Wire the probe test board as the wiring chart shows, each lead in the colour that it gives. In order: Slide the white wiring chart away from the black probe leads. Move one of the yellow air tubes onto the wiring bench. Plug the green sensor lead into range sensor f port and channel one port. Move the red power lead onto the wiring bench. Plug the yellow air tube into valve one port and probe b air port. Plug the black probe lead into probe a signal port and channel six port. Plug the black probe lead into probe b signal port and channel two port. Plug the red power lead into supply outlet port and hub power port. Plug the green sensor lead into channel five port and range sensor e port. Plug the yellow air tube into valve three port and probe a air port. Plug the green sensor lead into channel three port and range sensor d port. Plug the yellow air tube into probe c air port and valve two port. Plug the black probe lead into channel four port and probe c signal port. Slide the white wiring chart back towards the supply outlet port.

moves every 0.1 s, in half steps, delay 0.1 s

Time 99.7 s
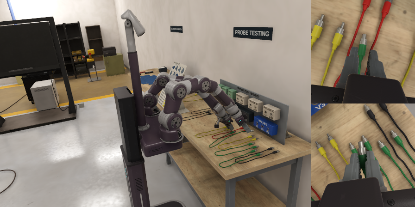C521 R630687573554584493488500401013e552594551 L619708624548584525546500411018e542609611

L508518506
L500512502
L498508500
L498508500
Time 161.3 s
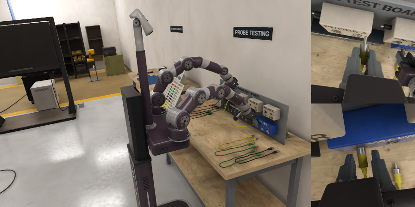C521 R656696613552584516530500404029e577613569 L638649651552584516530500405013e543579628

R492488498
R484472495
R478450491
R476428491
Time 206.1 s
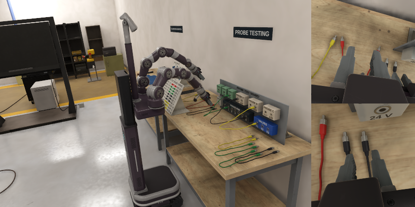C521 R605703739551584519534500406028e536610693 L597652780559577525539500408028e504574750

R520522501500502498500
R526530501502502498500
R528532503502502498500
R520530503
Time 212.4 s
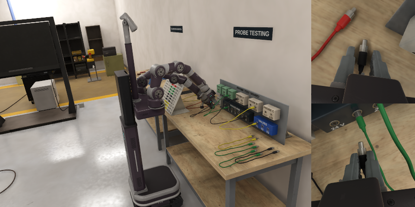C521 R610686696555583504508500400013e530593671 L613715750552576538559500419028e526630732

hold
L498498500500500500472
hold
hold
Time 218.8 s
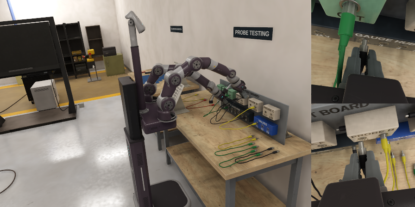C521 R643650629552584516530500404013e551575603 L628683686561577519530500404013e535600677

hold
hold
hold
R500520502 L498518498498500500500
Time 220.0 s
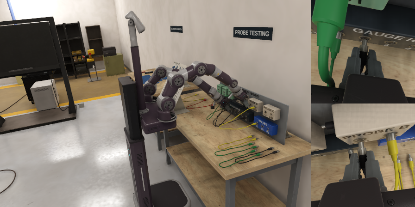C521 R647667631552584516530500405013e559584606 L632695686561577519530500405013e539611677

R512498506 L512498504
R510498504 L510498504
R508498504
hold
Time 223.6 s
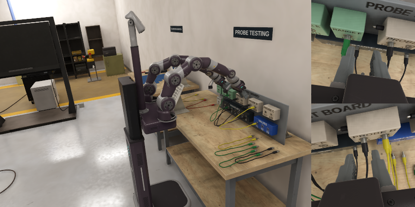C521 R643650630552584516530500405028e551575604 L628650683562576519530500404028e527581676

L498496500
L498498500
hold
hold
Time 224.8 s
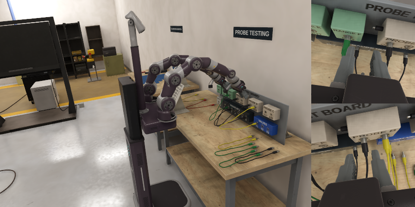C521 R643650630552584516530500405028e551575604 L628650683561577519530500404028e527580676

hold
hold
B500502500
B500508500
B500518500
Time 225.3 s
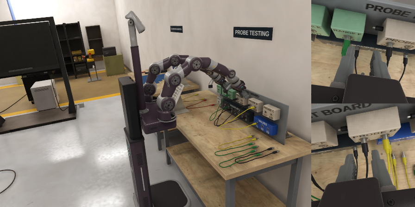C521 R643650630552584516530500405028e551575604 L628650683561577519530500404028e527580676

B500528501
L494498510498500498500 B500537501
B500546501
B500553501
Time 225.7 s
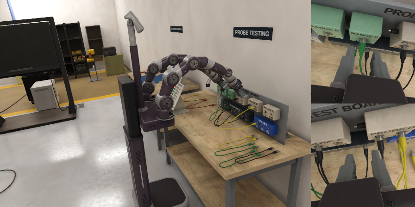C521 R640650642552584517531500405028e548575615 L624650694562576519530500405028e523580688

B500558501
B501562501
B501565502
B500567502
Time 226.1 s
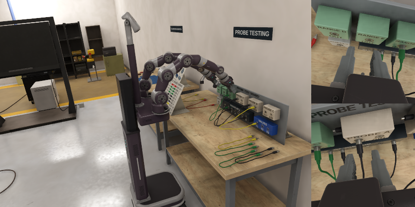C521 R632650667552584517531500405028e540575640 L616650719562576519530500405028e516580712

B500567502
B500564501
B500561501
B500556501
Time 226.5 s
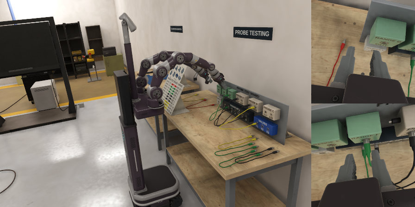C521 R623650696552584517531499405028e532575668 L607650748562576519531500405028e507580740

B500550501
B500542501
L498498496 B500533501
B500524501
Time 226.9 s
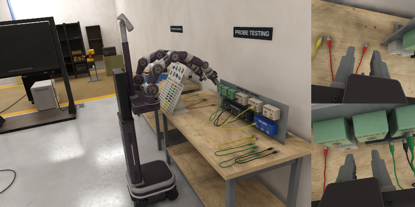C521 R616650718552584517532499405028e525575689 L600650771562576519531499405028e500580762

B500514500
hold
hold
hold
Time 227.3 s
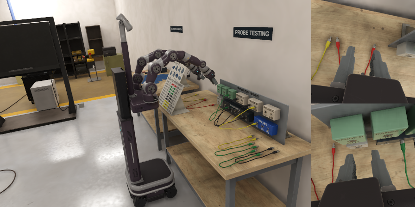C521 R614650725552584517532499405028e523575696 L598650777562576520531499405028e497580768

hold
hold
R494514522 L498516512500498502500
R493534540 L502538520498498502500
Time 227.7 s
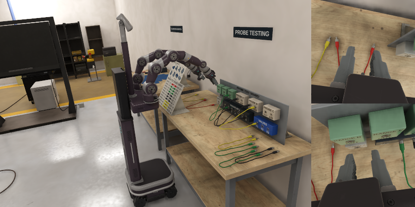C521 R614650724552584517532500405028e523575696 L598650777561576520531500405028e497580768

R493552556 L507558528498496504500
R492564572 L509570536498494506500
R490568578 L509578540498494506500
R490568580500500500500 L507582542498494504500
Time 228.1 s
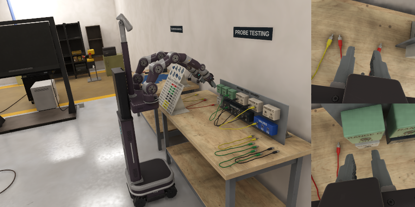C521 R613661736552584517532499405028e526581703 L599662782558579521534500406028e503587771

R488570580 L505582542496494504500
R488572580 L505580540496494506500
R490574574502500500500 L503580540498494504500
R489580564 L497582540500496502500
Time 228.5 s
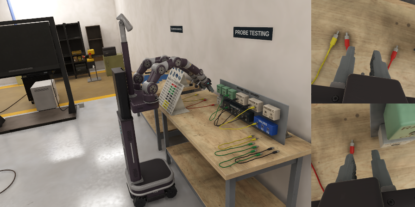C521 R611677754552584516531499405028e530593714 L601681792553582521538499408028e510598775

R493586538 L491576536500496502500
R494588516 L487568532
R498570504 L489550524500498500500
R496550498 L492534516
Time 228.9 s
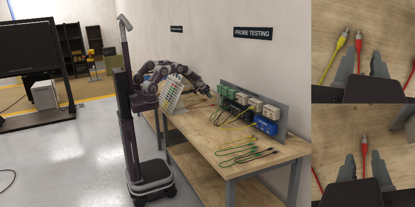C521 R611696763551584517531500405028e533608721 L600698800550584522541500409028e514610780

R498524498 L496514508500500500500
R498506498 L496504502
hold
hold
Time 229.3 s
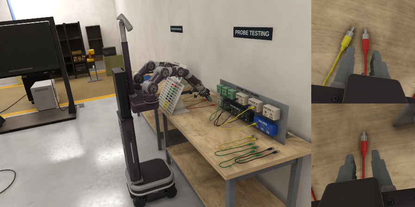C521 R610703763552584517531500405028e534614722 L600703803550584522541500409028e515613781

hold
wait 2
L498496498
hold
hold
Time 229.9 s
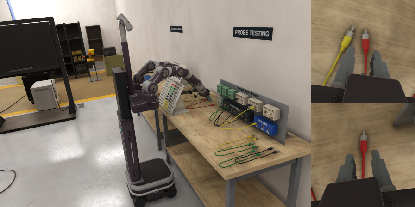C521 R610703763552584517532500405028e534614722 L600703802550584522541500409028e515613781

L498498498
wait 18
R508510502500506500500 L508510500500496500500
R520522506500510500500 L518522502500492500500
R528530509500512500500 L524532503500492500500
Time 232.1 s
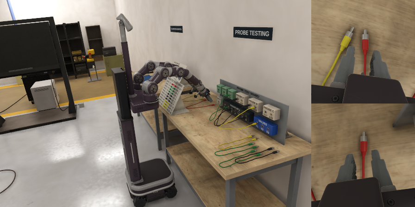C521 R611704764552584516530500405028e534616722 L600704802550584523543500409028e516615781

R528532507500510498500 L526532505500492500500
R520528504500506498500 L518528506
R512522502 L510522504
R504514500 L504514502
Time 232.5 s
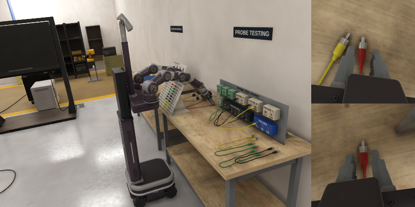C521 R617711765553584512523500403028e537627725 L606711804547584525547500412028e520625781

R500508500 L498510500
R498506500 L498506500
R496506498 L498506500
R498504498 L498504500
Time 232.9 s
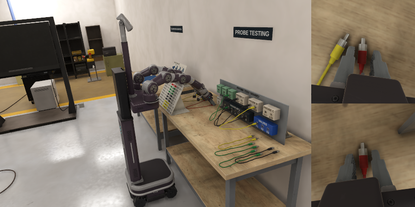C521 R618714765553584512523500403028e538631725 L607714804548584525547500412028e520629781

R498502500 L496502500
hold
hold
R498500498500500500472 L498498498500500500472
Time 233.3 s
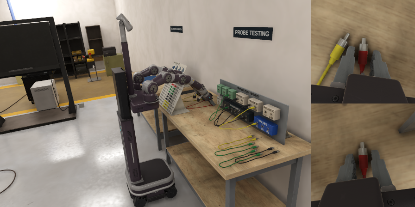C521 R618715765553584512523500403028e538632725 L607715804548584525547500412028e520630781

hold
hold
hold
R498496498 L498494500
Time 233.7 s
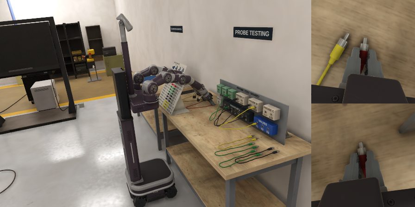C521 R618715766553584512523500403013e538632725 L607715804548584525547500412013e520630781

R498476498 L498474500
R496450498 L496450498
R490426498 L492426496
R486412496 L486412494500504500500
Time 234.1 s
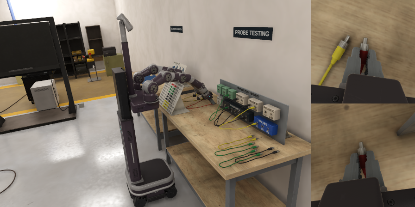C521 R618710765553584512523500403013e537627724 L607710804548584525547500412013e520625781

R480402494500498502500 L480402492500508500500
R474398493500496502500 L474400491500508502500
R474392491498496500500 L472394493500510502500
R474394489498496500500 L472394495500510502500
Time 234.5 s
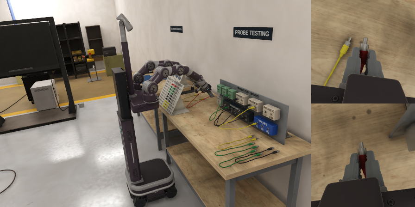C521 R615690764553584514525500403013e533608722 L603690803550584523543500410013e514606780

R478394486 L474394499500508502500
R482392486500498502500 L478392502500508502500
R486392484500496502500 L480392506500508502500
R488394482 L480394508500506500500
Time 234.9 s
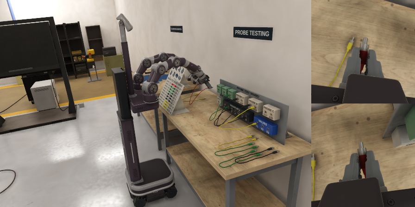C521 R610667762553583515527500404013e527591718 L598667803551584520537500407013e506588781

R488396482500498502500 L480398508500506500500
R488400484 L480404508500506502500
R490424488498498500500 L484424506498506502500
R494448492 L490448504
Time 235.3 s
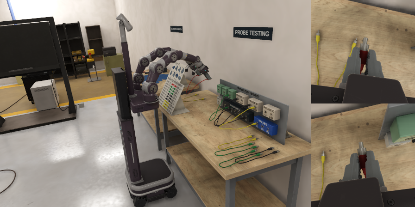C521 R607645758552584516529500404013e521579712 L594645805552584518532501405013e498577781

R498472496 L496472502500502500500
hold
R498496498
hold
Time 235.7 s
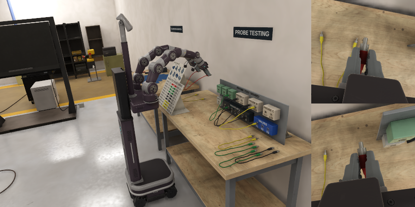C521 R607638757552584515529499404013e520577711 L593638805552584516530500405013e496575782

hold
hold
R498498498
hold
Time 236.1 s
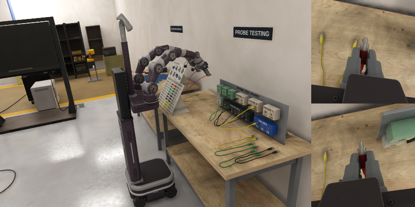C521 R607638757552584515529499404013e520577711 L593638805552584516530500405013e496575782

hold
hold
B500497500
B499488499
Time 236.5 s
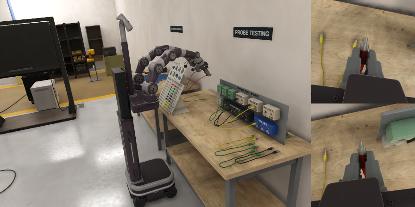C521 R607638757552584515529499404013e520577711 L593638805552584516530500405013e496575782

B497474499
B495461499
B494451498
B493444497
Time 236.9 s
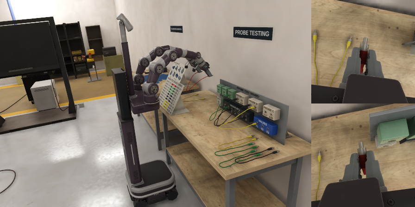C521 R609638748552584515529499404013e522576701 L595638796552584516530499405013e498575771

B493441498
B494444498
B494449498
B495458498
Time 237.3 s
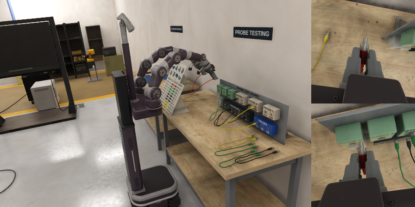C521 R614638720552584515528500404013e527577676 L600638768552584516529500404013e504575746

R496496502 B496471499
B498485499
hold
hold
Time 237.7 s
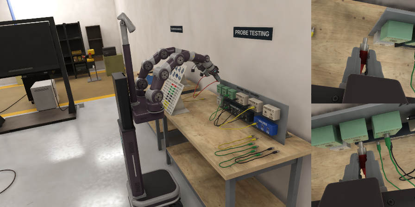C521 R617638705552584515528500404013e529577662 L603638753552584516529501404013e506575733

hold
hold
hold
hold
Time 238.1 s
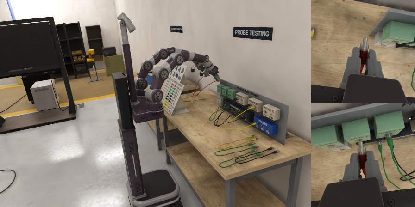C521 R617638707553584514528499404013e529577662 L603638755552584515529500404013e506575733

hold
hold
hold
R505510482 L503510482
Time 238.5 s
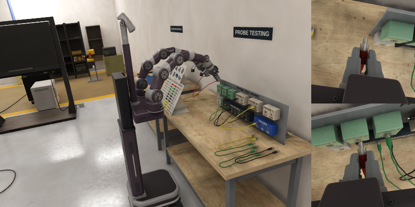C521 R617638706552584515528499404013e529577662 L603638755552584516529500404013e506575733

R515524465500498500500 L511524464
R522538451 L518538447
R526546443502498500500 L524550435
R522536453 L524560433500498498500
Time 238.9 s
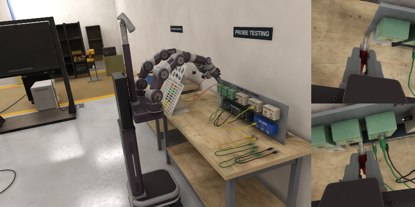C521 R620643700552584515529499404013e531578659 L606643748552584516529500404013e509577730

R515524467500498500500 L520566439
R505510484 L512576454
L507586470
L503586484
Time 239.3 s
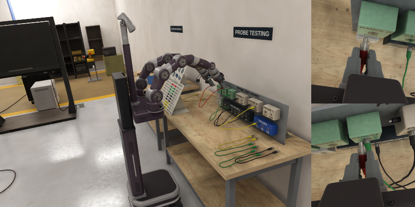C521 R624649693552584517530500405013e534579656 L611659735552584516530500405013e515585724

L500580494
L498562498
L496542498
L496518500
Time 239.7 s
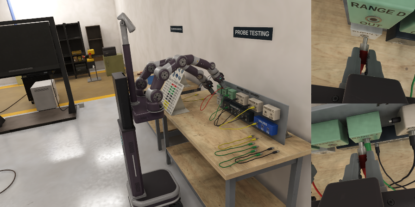C521 R624649693552584516530500405013e534579656 L612676733552584516530500405013e520594723

hold
hold
hold
L498498500
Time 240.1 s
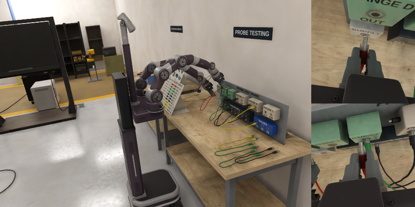C521 R624649693552584516530500405013e534579656 L612679733552584516530500405013e521596723

L498502500
L500518498
L502538498
L506558498500500500500
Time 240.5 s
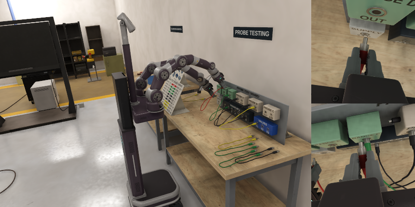C521 R624649693552584516530500405013e534579656 L612682733552584516530500405013e521597723

L508568498
L510554500
L510532502
L512514506
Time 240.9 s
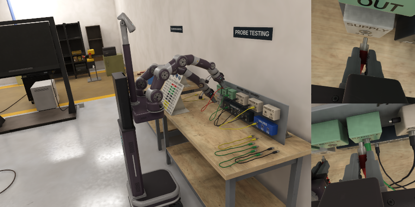C521 R624649693552584516530500405013e534579656 L614695732551584516530500405013e526607723

L514502505
L514498505
L514496503
L510496502
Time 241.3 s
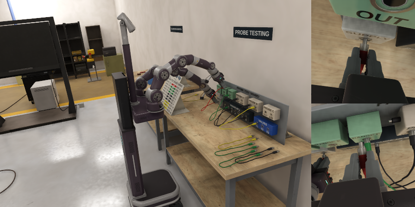C521 R624649693552584516530500405013e534579656 L618696734551584516530500405013e528611723

hold
hold
L512496502
L518496503
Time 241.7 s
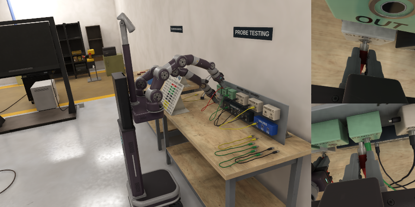C521 R624649693552584517530500405013e534580656 L618696734551584516530500405013e528612723

L524496505
L526496507
L522494505
hold
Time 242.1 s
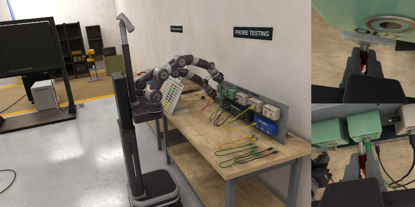C521 R623649693552584517530500405013e534580656 L619696734549586516530500405013e530615724

L514496501
L504496500
L500496498
L496498496
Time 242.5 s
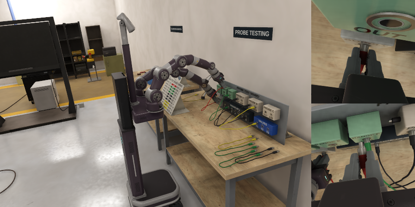C521 R624649693552584516530500405013e534580656 L620696734551585516530500405013e529614724

hold
hold
hold
hold
L496496496500500500515
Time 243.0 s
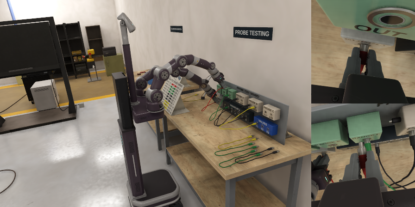C521 R624649693552584516530500405013e534579656 L620696734552584516530500405013e529613724

hold
hold
hold
L496496500
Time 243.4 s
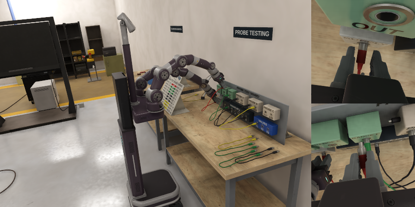C521 R624649693552584517530500405013e534579656 L619696734552584517530500405028e529613723

L486480499
L476456495
L474430493500502500500
L476410495
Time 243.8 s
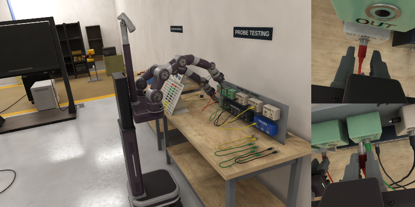C521 R624649693552584516530500405013e534579656 L616689733552584516530500405028e526608723

L476404497500500500500
R496500502 L478398501
R491506518 L480398509
R485514537 L479402521
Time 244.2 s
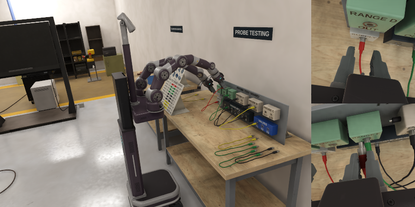C521 R624650693552584517530500405013e534579656 L612668733553583516529500404028e519592723

R480526553 L480420545
R474542559 L480438563
R480562545500502498500 L484460557
R489580524 L489472540
